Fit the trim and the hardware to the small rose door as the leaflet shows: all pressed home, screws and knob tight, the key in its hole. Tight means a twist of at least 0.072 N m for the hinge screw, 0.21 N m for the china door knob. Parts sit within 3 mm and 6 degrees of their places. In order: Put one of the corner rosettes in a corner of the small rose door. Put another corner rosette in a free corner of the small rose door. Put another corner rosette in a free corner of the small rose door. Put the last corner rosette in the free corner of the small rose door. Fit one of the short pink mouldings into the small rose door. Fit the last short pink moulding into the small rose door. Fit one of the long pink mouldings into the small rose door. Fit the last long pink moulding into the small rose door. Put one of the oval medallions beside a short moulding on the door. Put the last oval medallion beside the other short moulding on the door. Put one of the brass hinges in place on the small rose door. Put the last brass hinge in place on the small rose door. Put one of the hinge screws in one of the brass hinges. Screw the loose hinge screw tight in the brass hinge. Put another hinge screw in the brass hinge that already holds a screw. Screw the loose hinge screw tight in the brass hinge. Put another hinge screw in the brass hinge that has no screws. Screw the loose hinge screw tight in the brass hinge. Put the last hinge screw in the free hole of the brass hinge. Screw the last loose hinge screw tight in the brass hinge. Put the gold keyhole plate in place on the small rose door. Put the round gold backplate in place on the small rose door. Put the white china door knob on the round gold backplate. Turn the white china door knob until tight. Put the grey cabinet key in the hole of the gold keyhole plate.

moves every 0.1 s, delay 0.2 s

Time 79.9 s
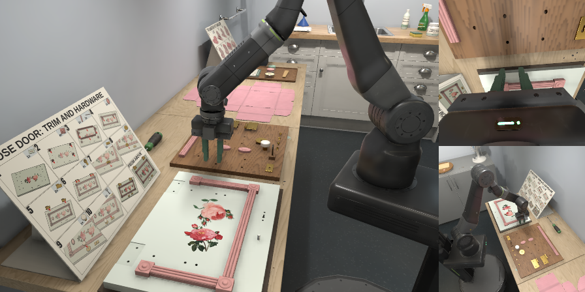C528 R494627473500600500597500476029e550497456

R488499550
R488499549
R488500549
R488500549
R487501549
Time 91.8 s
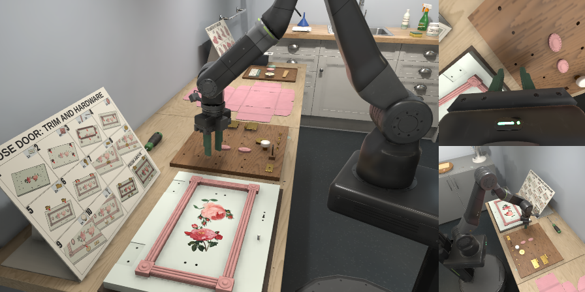C528 R497627485500600499562501578035e551496462

R514505539500482500500
R512509532501483500500
R509512523501484500500
R505510512500489500500
R502506504500494500500
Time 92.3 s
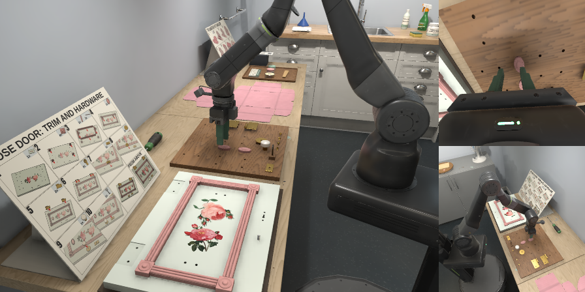C528 R504630505500600499532501595035e551499473

hold
R501500500
hold
hold
R501505500
R501510499
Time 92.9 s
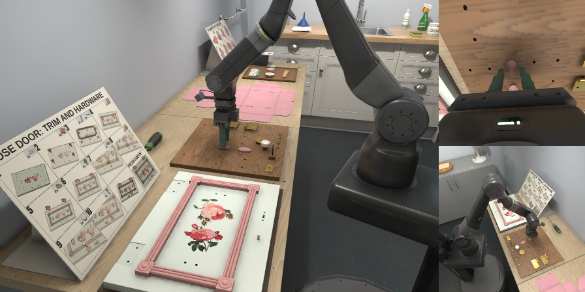C528 R504633507500600499524501597035e550500474

R501510499
R501507500
hold
R501501500
R501499500500500500465
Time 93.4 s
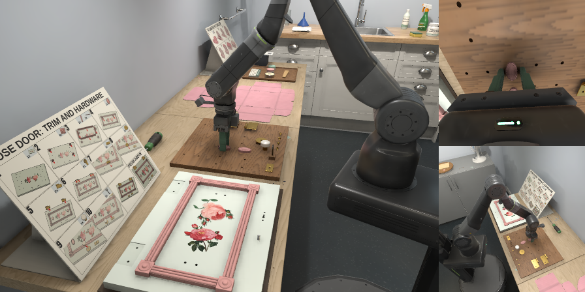C528 R504637507500600499524501597035e547502475

hold
hold
hold
R501500499
hold
hold
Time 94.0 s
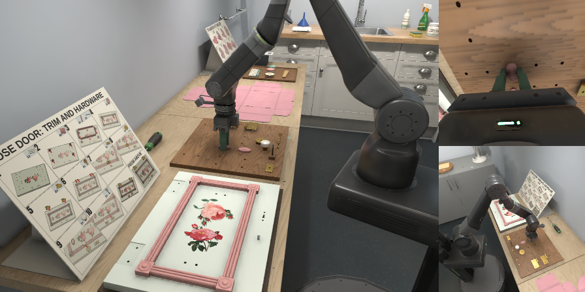C528 R505637507500600500524500597024e547502475

hold
R501496500
R502491500
R501486501
R501481499
R500471491
R498465480
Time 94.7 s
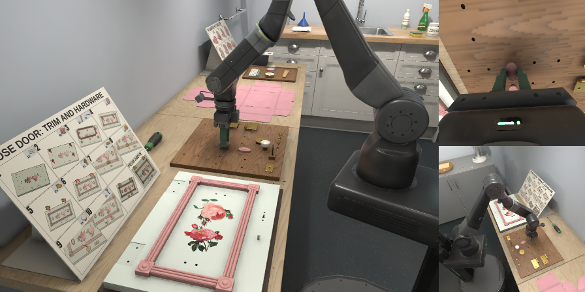C528 R505631507500600499524501597024e550499474

R496472465
R494485453
R492494448
R492498447
R493499447
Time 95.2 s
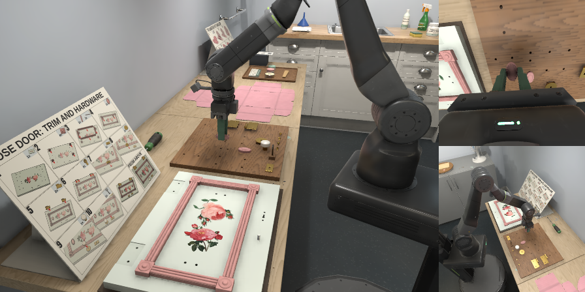C528 R502620487500600500524500597024e558492461

R493499447
R494500447
R494500447
R493499447
R493499447
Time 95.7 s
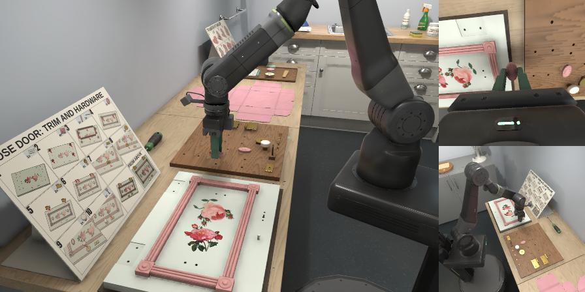C528 R498620457500600500524500597024e558491446

R493500447
R493500448
R493499448
R493499448
R493499447
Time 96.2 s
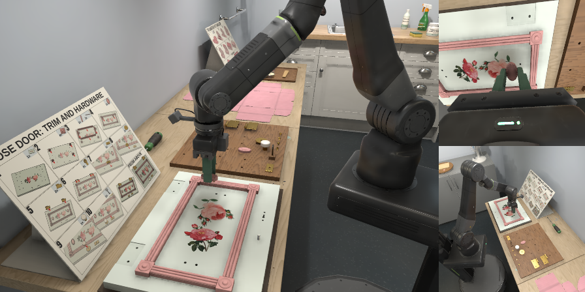C528 R494620427500600500524500597024e557494432

R492499447
R493500448
R493500448
R493501448
R493504450
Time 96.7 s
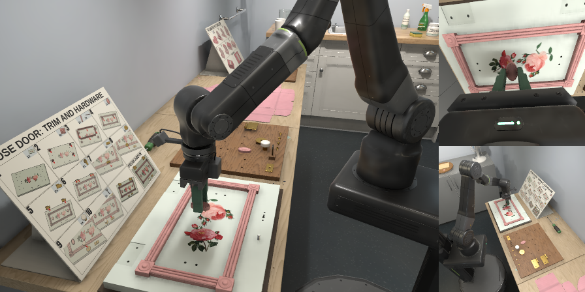C528 R489620398500600500524500597024e556499417

R494509459
R496512470
R498510484
R500507494
hold
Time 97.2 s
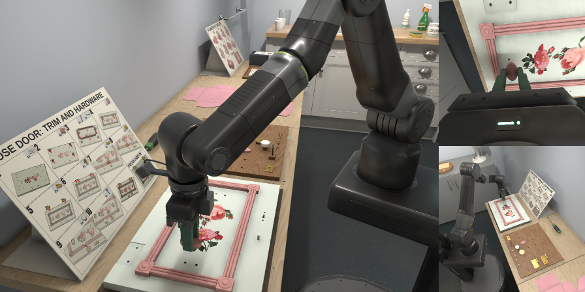C528 R486625377500600500524500597024e552507406

hold
hold
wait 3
R500510501
R500519501501500500500
R500517501
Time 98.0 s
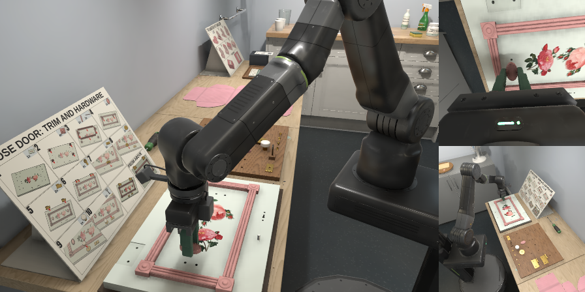C528 R486626377500600499524501597024e551508405

R501511500500500501500
R501507501
R501506501
R501507501
R501507500
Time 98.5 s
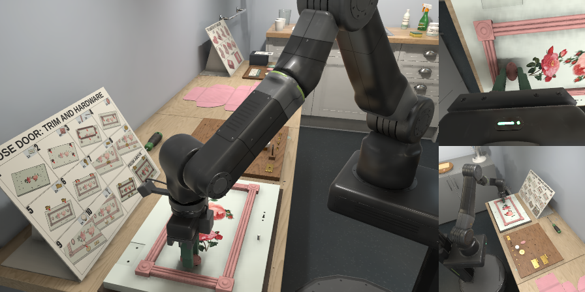C528 R486634377500600500524500597024e549512403

hold
R501503501
hold
R501502501
R501502501500500500514
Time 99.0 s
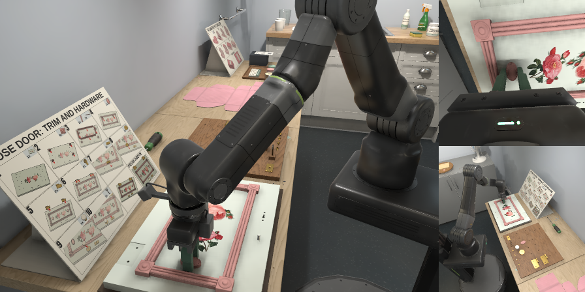C528 R486635377500600501524499597023e548513403

R501501501500500500506
R501500501500500500510
hold
hold
hold
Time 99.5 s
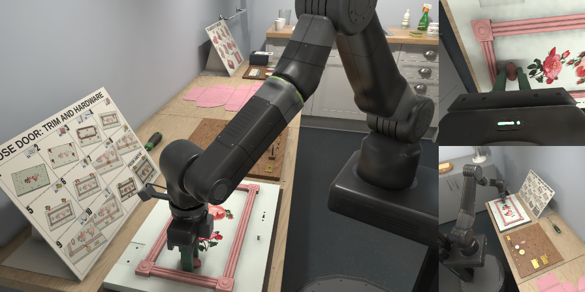C528 R486636377500600501524499597029e548513403

R501498500
R501491500
R502483503
R505480517
R509481532500500500504
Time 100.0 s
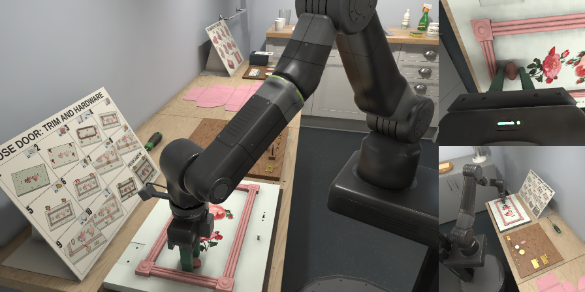C528 R486633377500600501524499597033e550511404

R513487542
R515495547
R515499550
R515499550500500500500
R515499550
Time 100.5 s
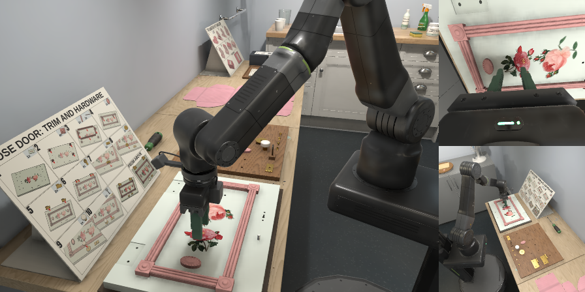C528 R492627398500600501524499597037e554500417

R515499550
R515499550500500500503
R515499550
R515500550
R515500549
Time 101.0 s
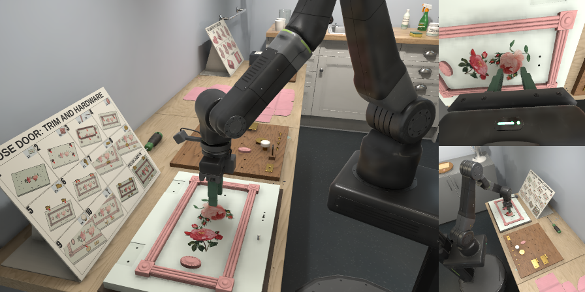C528 R500627426499600500524500597037e557494431

R516499549501500500503
R515499550501500500494
R515499550
R515500549
R515499549500500500504
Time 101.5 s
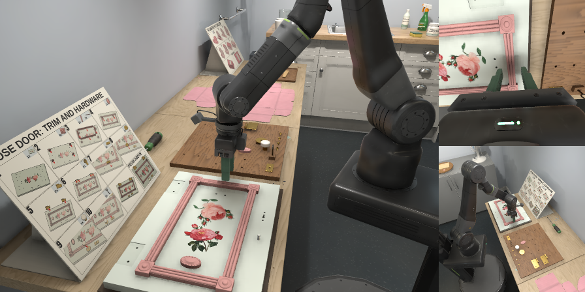C528 R508627453499600500524500597040e559491445

R516499550
R516500550
R515500550
R514502549
R514505547
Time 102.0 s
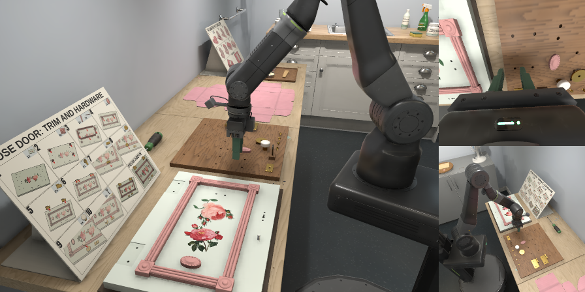C528 R516627481499600499524501597034e561490460

R512509539
R509512529
R505511516
R502507506
hold
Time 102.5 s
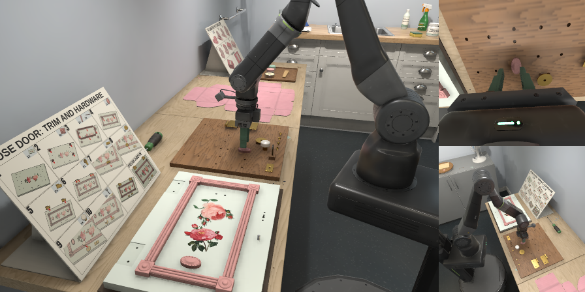C528 R521631502500600500524501597034e558493472

hold
hold
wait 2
R500500499
hold
hold
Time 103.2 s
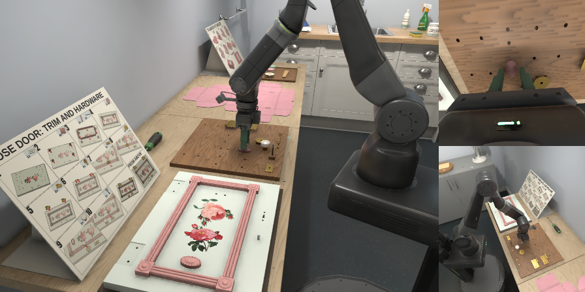C528 R521633503500600500524500597034e557494472

hold
R501505499
R501510499
R501510500
R501507500
hold
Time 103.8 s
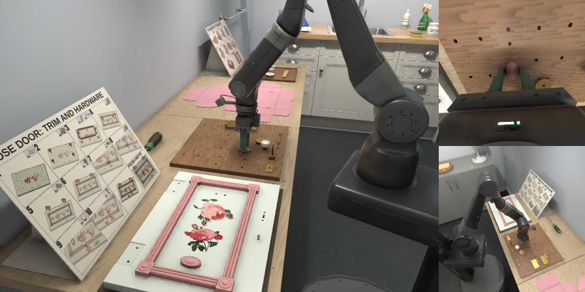C528 R521636503500600500524500597034e554496473

hold
R501499500500500500466
R501500500
hold
hold
hold
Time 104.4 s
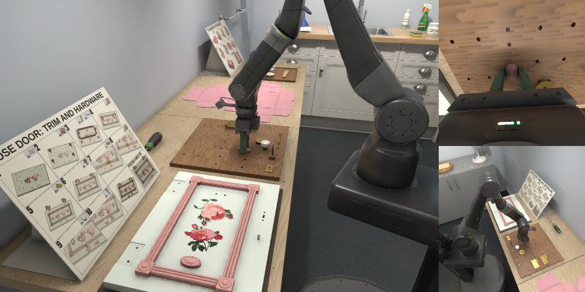C528 R521637503500600500524500597024e554497474

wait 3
R501496500
R501492500
R501487499
R500481498
R498472492
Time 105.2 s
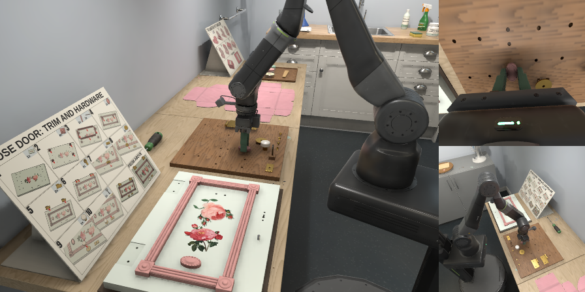C528 R521634503500600500524500597023e556495473

R496465484
R491472470
R487485457
R485494451
R485498451
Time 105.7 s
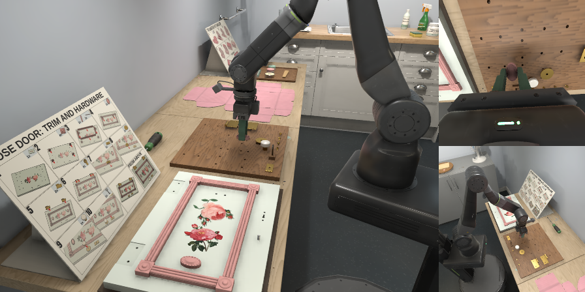C528 R517620490500600501524499597024e565487462

R485499451
R485500451
R485500451
R485500451
R486502452
